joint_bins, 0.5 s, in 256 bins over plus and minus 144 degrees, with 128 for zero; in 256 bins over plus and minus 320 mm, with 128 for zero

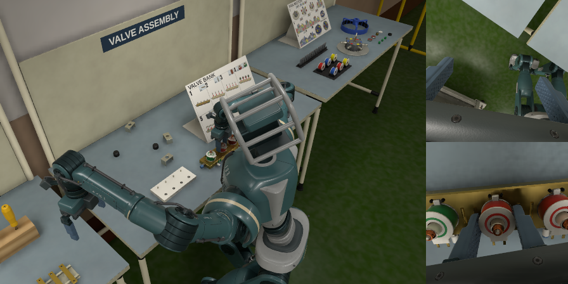R joints 74 88 -79 135 86 -87 58, 297 -335 866, -1 0 -100, -20 -98 0, 43. L joints -9 136 19 79 134 -102 6, 394 427 1189, 0 0 -100, 0 -100 0, 110. Torso joints 323. Base. Camera -177 885 2039, 29 -69 -66, -92 -39 0

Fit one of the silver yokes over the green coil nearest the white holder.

128 128 128 128 128 128 128 125 128 128 128 128 128 128 128 255 128 128 128 128
